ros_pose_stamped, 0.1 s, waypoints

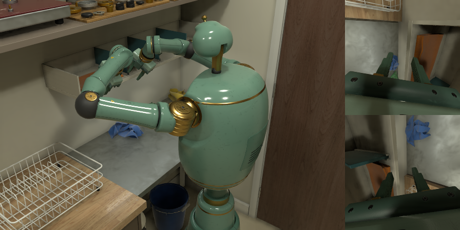R 473 5 1314, 62 -2 -79, -78 -19 -60, 44. L 474 209 1316, 62 2 -79, 77 -19 60, 44. Base. Camera -600 1104 1919, 54 -70 -48, -79 -61 -1
right_pose: {position: {x: 0.4727, y: 0.0054, z: 1.3139}, orientation: {x: -0.725, y: 0.606, z: -0.259, w: 0.200}}
right_gripper: {position: 0.0443}
left_pose: {position: {x: 0.4739, y: 0.2087, z: 1.3160}, orientation: {x: 0.728, y: 0.603, z: 0.258, w: 0.200}}
left_gripper: {position: 0.0441}
base: {forward: 0.0000, left: 0.0000, turn_left: 0.000}

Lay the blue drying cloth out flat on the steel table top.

right_pose: {position: {x: 0.4611, y: -0.0184, z: 1.2728}, orientation: {x: -0.779, y: 0.527, z: -0.295, w: 0.170}}
left_pose: {position: {x: 0.4599, y: 0.1964, z: 1.2713}, orientation: {x: 0.782, y: 0.522, z: 0.295, w: 0.171}}
base: {forward: -0.0003, left: 0.0000, turn_left: 0.000}
